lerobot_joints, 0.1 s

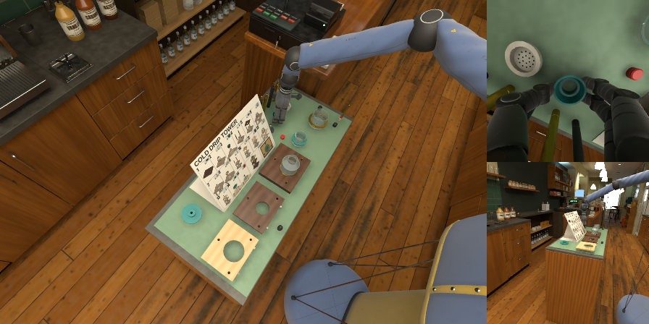R joints 82 44 -114 70 -60 4 -2, 855 -484 883, 1 0 -100, -50 87 -1, 40, tips 0 -30 176, 15 32 178, -15 32 178. Torso joints 924. Base. Camera 593 352 1910, 21 -43 -88, -82 -56 8
{"j1.pos": 81.9, "j2.pos": 44.0, "j3.pos": -113.8, "j4.pos": 69.7, "j5.pos": -59.8, "j6.pos": 3.5, "j7.pos": -1.8, "grip.pos": 26, "thumb_x.pos": 0.0, "thumb_y.pos": -30.4, "thumb_z.pos": 176.1, "index_x.pos": 15.2, "index_y.pos": 32.2, "index_z.pos": 177.7, "middle_x.pos": -15.2, "middle_y.pos": 32.0, "middle_z.pos": 177.9, "t1.pos": 923.7, "forward.pos": 0.0, "left.pos": 0.0, "turn_left.pos": 0.0}

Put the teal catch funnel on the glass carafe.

{"j1.pos": 82.6, "j2.pos": 44.4, "j3.pos": -113.5, "j4.pos": 70.5, "j5.pos": -60.5, "j6.pos": 3.4, "j7.pos": -1.6, "grip.pos": 17, "thumb_x.pos": 0.0, "thumb_y.pos": -19.9, "thumb_z.pos": 173.0, "index_x.pos": 15.2, "index_y.pos": 22.1, "index_z.pos": 175.4, "middle_x.pos": -15.2, "middle_y.pos": 22.0, "middle_z.pos": 175.7, "t1.pos": 923.8, "forward.pos": 0.0, "left.pos": 0.0, "turn_left.pos": 0.0}
